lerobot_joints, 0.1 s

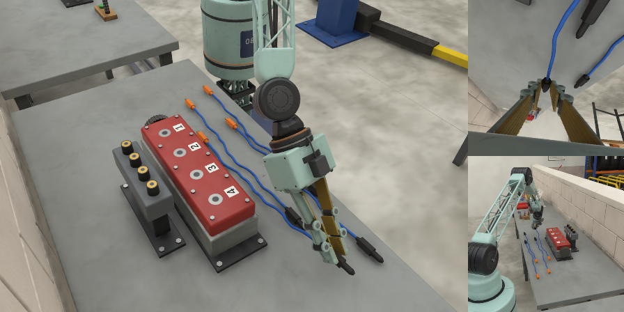R joints 28 60 82 87 20 60, 1058 -427 84, 67 2 -74, -16 98 -11, 24. Torso joints 155. Camera 1327 -846 798, -61 38 -70, 53 85 0
{"j1.pos": 28.5, "j2.pos": 59.6, "j3.pos": 81.6, "j4.pos": 86.8, "j5.pos": 19.9, "j6.pos": 60.4, "grip.pos": 14, "t1.pos": 155.0}

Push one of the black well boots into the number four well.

{"j1.pos": 28.0, "j2.pos": 57.2, "j3.pos": 80.9, "j4.pos": 66.4, "j5.pos": 19.8, "j6.pos": 72.7, "grip.pos": 0, "t1.pos": 155.0}
